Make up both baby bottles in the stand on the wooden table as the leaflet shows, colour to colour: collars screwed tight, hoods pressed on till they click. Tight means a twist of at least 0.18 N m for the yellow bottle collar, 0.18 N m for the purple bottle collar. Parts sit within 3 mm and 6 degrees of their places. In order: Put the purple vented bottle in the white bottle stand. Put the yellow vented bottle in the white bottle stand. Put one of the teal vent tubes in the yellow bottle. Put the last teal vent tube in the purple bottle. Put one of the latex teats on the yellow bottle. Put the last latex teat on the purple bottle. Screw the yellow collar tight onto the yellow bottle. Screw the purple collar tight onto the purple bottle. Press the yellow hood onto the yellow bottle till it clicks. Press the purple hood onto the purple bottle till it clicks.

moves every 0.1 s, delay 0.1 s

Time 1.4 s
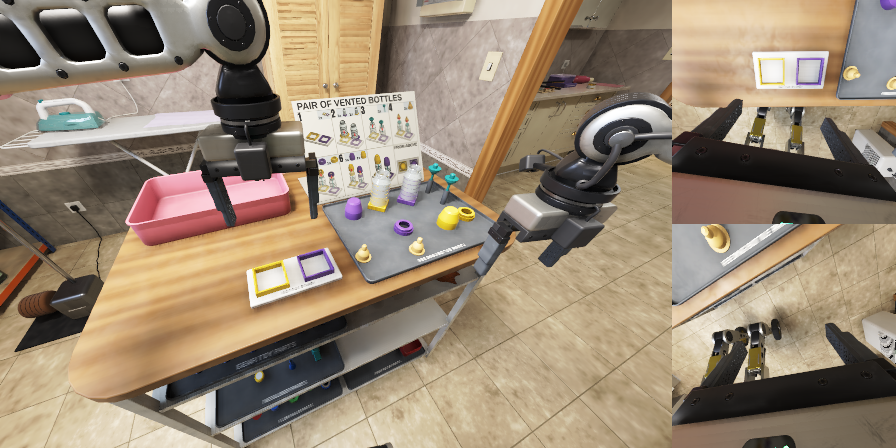C539 R574572309500600500599500512110e622508256 L477552318500600500599500512110e412504287 E492540

hold
R500498500 L500498500
R500492500e500492500 L500492500e500492500
R500484500e500483500 L500483500e500483500
R500477500e500478500 L500477500e500478500
R500473500e500477499 L500473500e501476499
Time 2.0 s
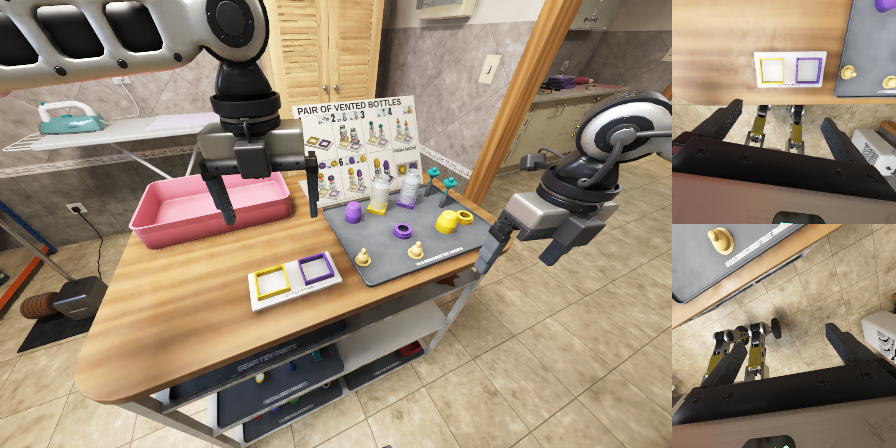C539 R574572309500600500599500512110e622508256 L477551318500600500599500512110e412504287 E492540

R500475500e500478499 L500475500e501478500
R500478500e500478500 L500478500e500479500
R500479500e500479500 L500480500e500479500
R500481500e500480500 L500481500e500480500
R500481500e500480500 L500481500e500481500
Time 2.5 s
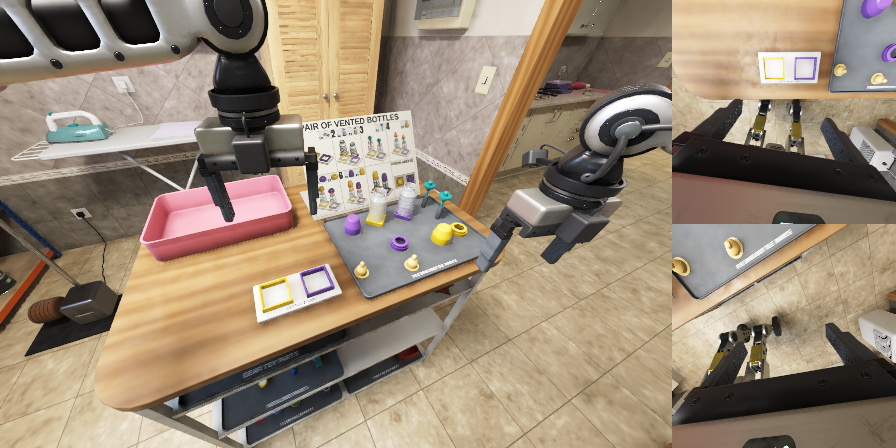C539 R574570309500600500599500512110e622507256 L477550318500600500599500512110e412503287 E492540

R500482500e500480500 L500482500e500481500
R500484500e500482501 L500484500e499482500
R500490500e501486501 L500490500e499486501
hold
hold
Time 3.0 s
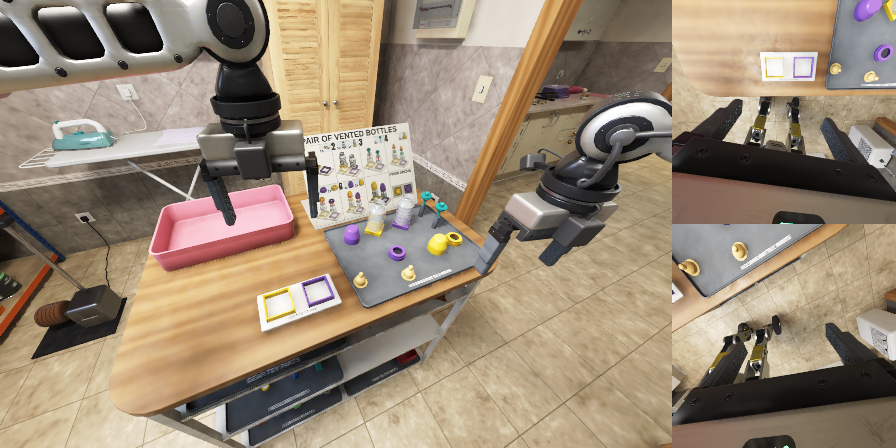C539 R574572310500600500599500512110e622508257 L477552318500600500599500512110e412504287 E492540

hold
hold
hold
B504500495
R500500500 B514500482
B525499467
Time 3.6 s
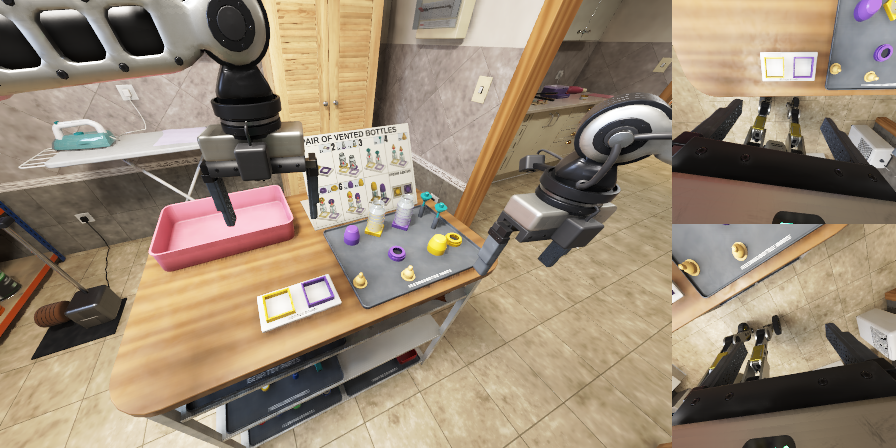C539 R574572310500600500599500512110e622508257 L477552318500600500599500512110e413504290 E492540

R501501502 L501501503 B529499461
R501501501 B522499470
B510500488
R499498497 L499499496 B501500505
B498500519
